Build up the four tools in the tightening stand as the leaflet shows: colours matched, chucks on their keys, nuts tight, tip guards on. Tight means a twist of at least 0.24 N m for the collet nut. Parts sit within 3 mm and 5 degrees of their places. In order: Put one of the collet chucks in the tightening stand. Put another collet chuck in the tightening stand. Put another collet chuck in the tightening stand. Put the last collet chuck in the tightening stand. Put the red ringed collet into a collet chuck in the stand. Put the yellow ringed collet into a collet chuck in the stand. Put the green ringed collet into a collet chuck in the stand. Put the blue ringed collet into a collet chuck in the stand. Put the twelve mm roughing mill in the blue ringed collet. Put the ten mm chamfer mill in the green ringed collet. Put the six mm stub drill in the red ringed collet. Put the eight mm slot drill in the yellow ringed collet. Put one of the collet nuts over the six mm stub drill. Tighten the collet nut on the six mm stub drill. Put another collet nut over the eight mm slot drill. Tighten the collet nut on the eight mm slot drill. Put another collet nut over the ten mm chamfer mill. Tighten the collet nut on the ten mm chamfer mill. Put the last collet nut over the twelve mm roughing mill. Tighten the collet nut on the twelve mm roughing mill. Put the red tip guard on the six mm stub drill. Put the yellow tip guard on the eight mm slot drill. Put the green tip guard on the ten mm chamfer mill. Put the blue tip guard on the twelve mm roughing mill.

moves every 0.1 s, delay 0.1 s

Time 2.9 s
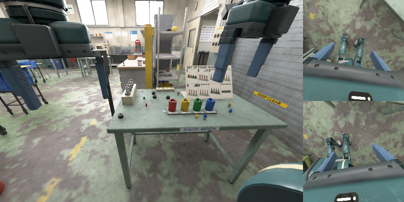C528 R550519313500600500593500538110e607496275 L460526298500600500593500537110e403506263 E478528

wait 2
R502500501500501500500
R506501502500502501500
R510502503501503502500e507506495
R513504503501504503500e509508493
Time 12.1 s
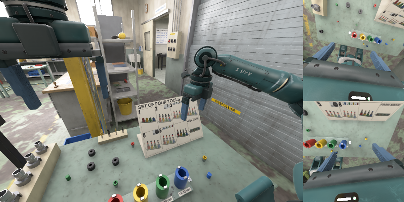C528 R542565341500600499580500560110e606533308 L460526298500600500593500537110e404506263 E478528

hold
E503502
E521511
E552527
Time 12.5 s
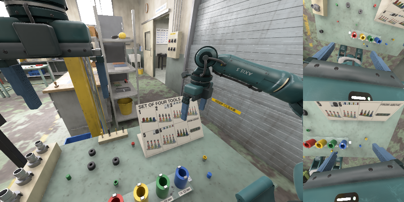C529 R547564339500600499582500557110e609533303 L463526300500600500595500533110e405505267 E481529

E584544
E604555
E604556
E584545
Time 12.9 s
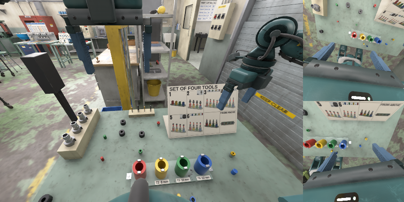C540 R584560317500600499597501524110e629528261 L491521310500600500600500497110e425501300 E502540

E551528
hold
hold
hold
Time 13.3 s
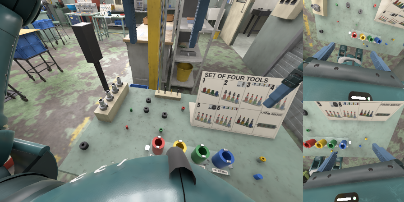C546 R598558302500600500600501506110e632526239 L505519311500600500598500480110e439499313 E512546

hold
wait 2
L495506503500499500460e491499499
L488514507500498500460e480498496
L479522512500496500460e469497493
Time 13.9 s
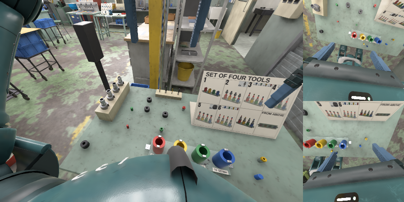C546 R598558302499600500600501506110e632526239 L504521312500600500598500480105e435499312 E512546

L473527515500494500460e463496489
L469532517500493500460e460498487
L467536518500493500464e462509491
L465538519500493500500e463519496
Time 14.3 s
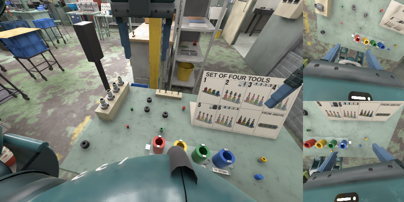C546 R598558302499600500600501506110e632526239 L490536319500600500600500490064e419499308 E512546

L463540520500493500500e463525497
L462540521500493500500e465526495
L463539521500492500500
L464539521500492500500
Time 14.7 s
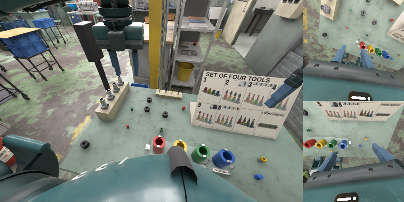C546 R598558302499600500600501506110e632526239 L476551327500600500600500499046e404510306 E512546

L464540521500493500500
L463540521500493501500
L463538521501493501500
L464538521501493500500
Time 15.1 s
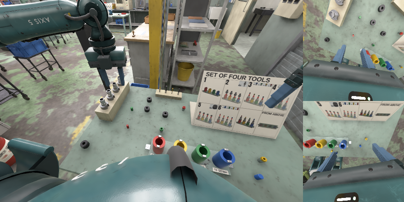C546 R598558302499600500600501506110e632526239 L459570337500600500599500512046e393521301 E512546

L464538521500492500500
L464538519500492500500
L466537517500493500500
L472531515500494500500
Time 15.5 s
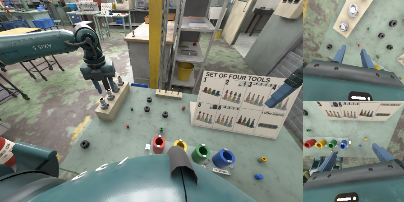C546 R598558302499600500600501506110e632526239 L443586345500600500597500523046e386530296 E512546

L477525514501495500500
L483518511501497500500
L486513507500498501500
L490509505500498501500
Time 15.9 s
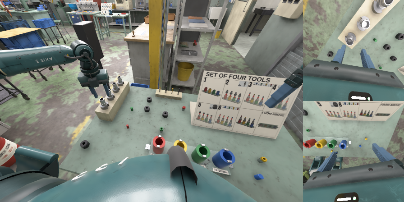C546 R598558302500600500600501506110e632526239 L436594349500600500596500528046e385533295 E512546

L494506504
hold
hold
hold
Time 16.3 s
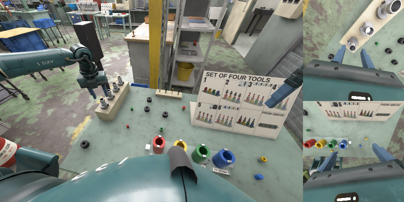C546 R598558302500600500600501506110e632526239 L434596351500600500596500529046e385534295 E512546

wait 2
L500507498500499500500
L499514496
L499520497
L500521499
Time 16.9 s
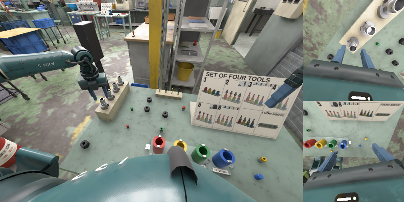C546 R598558302500600500600501506110e632526239 L433600349500600500595500530046e384535294 E512546

L500520499e501502501
L500516499
L501510500
L500507500
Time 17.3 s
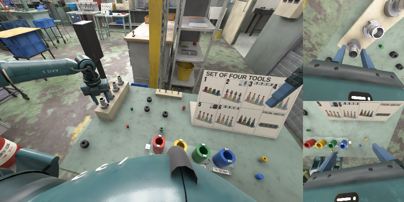C546 R598557302500600500600501506110e632526239 L434607349500600500595500530046e385535295 E512546

hold
L500502500
hold
L500500500500500499472
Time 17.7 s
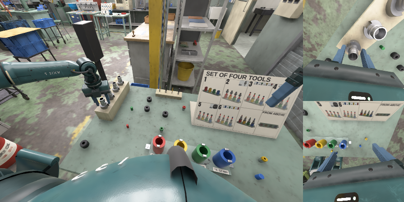C546 R598557302500600500600500506110e632526239 L434609349500600500595500530046e385536296 E512546

hold
hold
hold
hold
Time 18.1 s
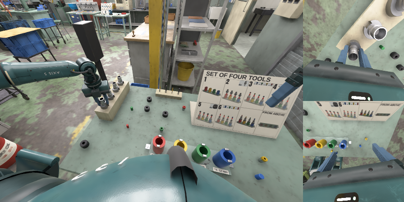C546 R598557302500600500600501506110e632526239 L433609349501600500595500530028e385536295 E512546

hold
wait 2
L500491500
L500483501
L500475501
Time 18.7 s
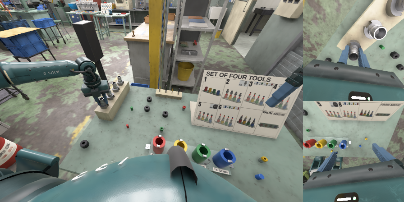C546 R598557302500600499600500506110e632526239 L433606349501600500595500530027e385535295 E512546

L500471500
L500469500
L500469500
L501469498500502500500
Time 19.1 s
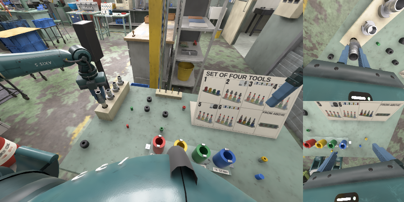C546 R598557302500600499600500506110e632526239 L433594349501600500595500530027e384532293 E512546

L504470496500505500500
L513474490501511500500
L523479484501516500500e503490503
L529486480500518500500e506491506
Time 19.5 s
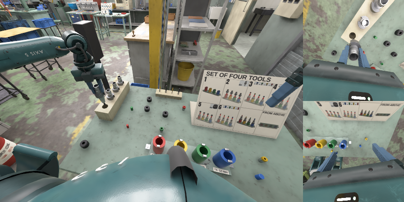C546 R598558302500600499600500506110e632526239 L438584345500600500599499515027e384530293 E512546

L532492478500518500500e508493509
L533495477500518500500e510495510
L534493477500519500500
L533494477500519500500
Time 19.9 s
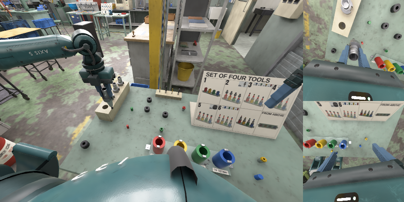C546 R598558302500600499600500506110e632526239 L454581335500600500599500484027e388527297 E512546

L534494477500519500500
L533495477500519500500
L534494477500518500500
L534493476500518500500e522490517
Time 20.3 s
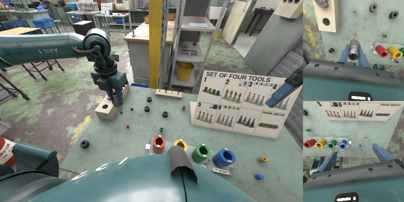C546 R598558302500600499600500506110e632526239 L467580326500600501592500461027e395525304 E512546

L533494476499519500500e524489516
L532494477500519500500e525491516
L531495477500518500500e527492515
L532494477500518499500e529491515
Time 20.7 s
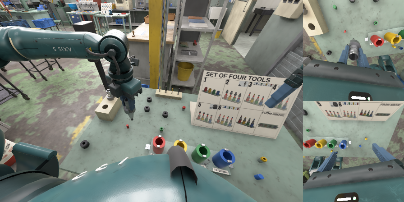C546 R598558302500600499600500506110e632526239 L481579316500600500578500437027e406521311 E512546

L533494477500519500500e532492514
L533493477500519500500e535492513
L533493478500518500500e536493512
L532495478500518499500e536493510
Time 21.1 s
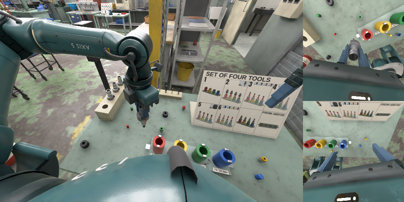C546 R598558302500600500600500506110e632526239 L497576305500600500554500416027e421518317 E512546

L529499478500517500500e535496508
L524503481500514500500e531499506
L519507486500511500500e524502505
L513509492500509499500e516504504
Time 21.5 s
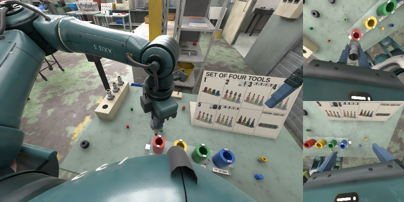C546 R598558302500600500600501506110e632526239 L506578299500600500538500408027e435517320 E512546

L507509496500507500500e509505503
L503507498500504500500e504504502
L501505499500502500500e501503501
Le500501500
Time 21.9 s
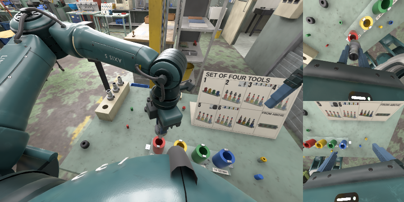C546 R598558302500600499600501506110e632526239 L508582298500600500531500405027e438520321 E512546

hold
L500498500
hold
hold
L498504501500501500500
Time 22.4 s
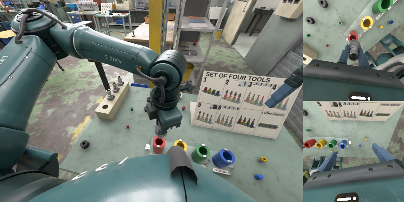C546 R598558302500600500600501506110e632526239 L508582298500600500531500405027e438520321 E512546

L497511503499501501500
L497518502
L499522501
L499523500
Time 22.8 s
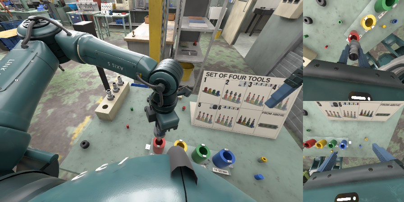C546 R598558302500600500600501506110e632526239 L508592298499600499530500405027e437524322 E512546

L499524500e503510502
L499522500e502509502
L500519500e503509501
L501515500
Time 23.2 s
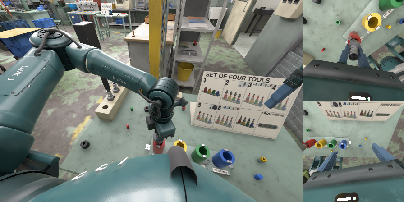C546 R598558302500600499600500506110e632526239 L507601299499600499530500405027e439529323 E512546

L501511500
L501506500
L500505499
L500504499
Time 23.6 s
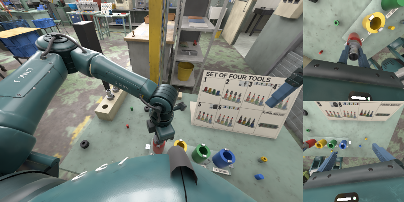C546 R598557302500600500600501506110e632526239 L508604298499600499530500405027e439531323 E512546

L500504500
L499503500
L499502500
hold
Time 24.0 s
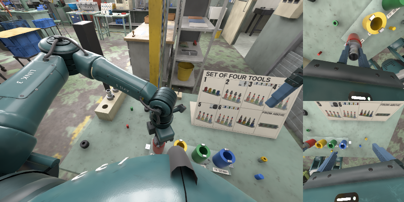C546 R598558302499600499600501506110e632526239 L508606298500600499530499405027e440533324 E512546

hold
L499499500
hold
hold
L499500500
L499502500
L499503500
L499498500
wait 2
